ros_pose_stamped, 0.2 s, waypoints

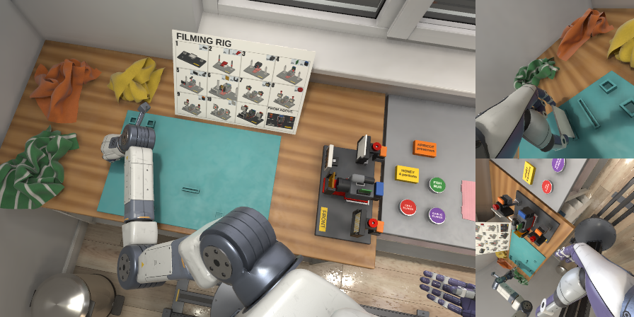R 365 -130 278, -47 88 4, 19 15 -97, 96, tips 15 -12 123, 21 106 124, 4 106 125, -13 107 122, -28 104 102. L 26 708 74, 0 0 -100, 60 -80 0, 40, tips 15 -8 124, 15 -83 126, 7 -44 68, -10 -40 61, -21 -40 55. Base. Camera 38 188 1139, 21 23 -95, 74 -68 0
right_pose: {position: {x: 0.3650, y: -0.1297, z: 0.2783}, orientation: {x: -0.647, y: -0.247, z: 0.090, w: 0.716}}
right_gripper: {position: 0.0960}
right_thumb: {thumb_x: 0.0150, thumb_y: -0.0120, thumb_z: 0.1231}
right_index: {index_x: 0.0211, index_y: 0.1057, index_z: 0.1242}
right_middle: {middle_x: 0.0040, middle_y: 0.1062, middle_z: 0.1253}
right_ring: {ring_x: -0.0125, ring_y: 0.1067, ring_z: 0.1216}
right_little: {little_x: -0.0281, little_y: 0.1044, little_z: 0.1022}
left_pose: {position: {x: 0.0262, y: 0.7078, z: 0.0738}, orientation: {x: 0.949, y: 0.315, z: 0.001, w: 0.001}}
left_gripper: {position: 0.0403}
left_thumb: {thumb_x: 0.0147, thumb_y: -0.0080, thumb_z: 0.1244}
left_index: {index_x: 0.0154, index_y: -0.0828, index_z: 0.1257}
left_middle: {middle_x: 0.0067, middle_y: -0.0437, middle_z: 0.0681}
left_ring: {ring_x: -0.0096, ring_y: -0.0402, ring_z: 0.0608}
left_little: {little_x: -0.0207, little_y: -0.0398, little_z: 0.0549}
base: {forward: 0.0000, left: 0.0000, turn_left: 0.000}

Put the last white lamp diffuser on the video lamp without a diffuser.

left_pose: {position: {x: 0.0262, y: 0.7078, z: 0.0763}, orientation: {x: 0.949, y: 0.315, z: 0.001, w: 0.001}}
left_gripper: {position: 0.0253}
left_thumb: {thumb_x: 0.0152, thumb_y: -0.0203, thumb_z: 0.1236}
left_index: {index_x: 0.0161, index_y: -0.0710, index_z: 0.1247}
left_middle: {middle_x: 0.0067, middle_y: -0.0437, middle_z: 0.0660}
left_ring: {ring_x: -0.0096, ring_y: -0.0402, ring_z: 0.0585}
left_little: {little_x: -0.0208, little_y: -0.0398, little_z: 0.0536}
